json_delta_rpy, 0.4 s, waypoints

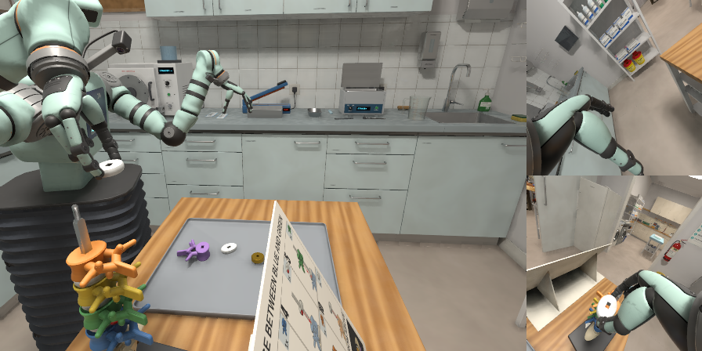R 290 -607 1184, 38 -4 -92, -13 -99 -1, 24, tips 13 14 104, 13 65 105, 5 37 57. L 535 166 1109, 0 0 -100, -100 0 0, 81, tips 13 10 103, 18 -89 104, 3 -90 105. Base. Camera 417 -988 1305, 17 91 -37, 98 -19 -1

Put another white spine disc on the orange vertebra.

{"right": {"position": {"x": -21.5, "y": -50.0, "z": 13.3}, "rotation": {"roll": 0.5, "pitch": 0.7, "yaw": -14.4}, "grip": 0.12, "thumb": {"thumb_x": 0.4, "thumb_y": 8.5, "thumb_z": -1.2}, "index": {"index_x": 0.6, "index_y": -8.0, "index_z": -1.2}, "middle": {"middle_x": 0.0, "middle_y": 0.0, "middle_z": -1.5}}, "left": {"position": {"x": -0.2, "y": 0.0, "z": -0.3}}, "base": {"forward": 0.1, "left": 0.1, "turn_left": 0.0}}
